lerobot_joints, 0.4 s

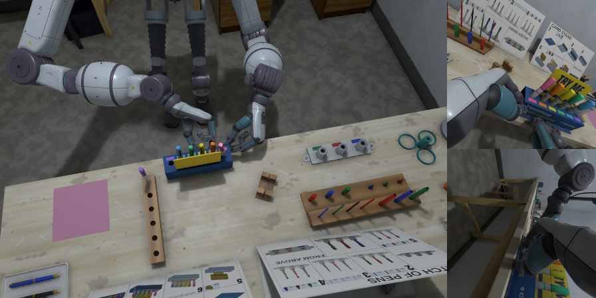R joints 79 31 -78 117 10 -40 -19, 663 148 18, 84 16 -52, -16 99 4, 8, tips 21 38 153, 23 79 155, 9 55 93. L joints 27 18 10 125 39 -67 59, 665 234 38, 35 -77 -53, -86 -49 15, 0, tips 23 -52 152, 27 -68 155, 9 -56 79. Torso joints 398. Base. Camera 1138 203 987, -44 1 -90, 1 100 1
{"right_j1.pos": 79.2, "right_j2.pos": 31.4, "right_j3.pos": -78.5, "right_j4.pos": 117.5, "right_j5.pos": 9.9, "right_j6.pos": -40.3, "right_j7.pos": -19.1, "right_grip.pos": 7, "right_thumb_x.pos": 20.8, "right_thumb_y.pos": 37.8, "right_thumb_z.pos": 153.1, "right_index_x.pos": 23.2, "right_index_y.pos": 78.5, "right_index_z.pos": 155.1, "right_middle_x.pos": 8.6, "right_middle_y.pos": 54.6, "right_middle_z.pos": 93.2, "left_j1.pos": 27.3, "left_j2.pos": 17.6, "left_j3.pos": 9.8, "left_j4.pos": 124.6, "left_j5.pos": 39.5, "left_j6.pos": -66.6, "left_j7.pos": 58.8, "left_grip.pos": 0, "left_thumb_x.pos": 22.7, "left_thumb_y.pos": -51.5, "left_thumb_z.pos": 152.5, "left_index_x.pos": 27.1, "left_index_y.pos": -67.6, "left_index_z.pos": 154.7, "left_middle_x.pos": 8.9, "left_middle_y.pos": -55.8, "left_middle_z.pos": 78.5, "t1.pos": 398.1, "forward.pos": 0.0, "left.pos": 0.0, "turn_left.pos": 0.0}

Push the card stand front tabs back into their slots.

{"right_j1.pos": 77.8, "right_j2.pos": 31.4, "right_j3.pos": -78.2, "right_j4.pos": 116.9, "right_j5.pos": 7.7, "right_j6.pos": -39.1, "right_j7.pos": -19.0, "right_grip.pos": 9, "right_thumb_x.pos": 29.7, "right_thumb_y.pos": 35.8, "right_thumb_z.pos": 154.0, "right_index_x.pos": 23.4, "right_index_y.pos": 80.0, "right_index_z.pos": 155.0, "right_middle_x.pos": 8.6, "right_middle_y.pos": 53.7, "right_middle_z.pos": 93.0, "left_j1.pos": 27.4, "left_j2.pos": 17.5, "left_j3.pos": 9.7, "left_j4.pos": 124.4, "left_j5.pos": 39.3, "left_j6.pos": -66.5, "left_j7.pos": 58.8, "left_grip.pos": 0, "left_thumb_x.pos": 31.4, "left_thumb_y.pos": -73.8, "left_thumb_z.pos": 143.3, "left_index_x.pos": 29.2, "left_index_y.pos": -42.6, "left_index_z.pos": 142.8, "left_middle_x.pos": 8.9, "left_middle_y.pos": -55.8, "left_middle_z.pos": 78.4, "t1.pos": 397.9, "forward.pos": 0.0, "left.pos": 0.0, "turn_left.pos": 0.0}
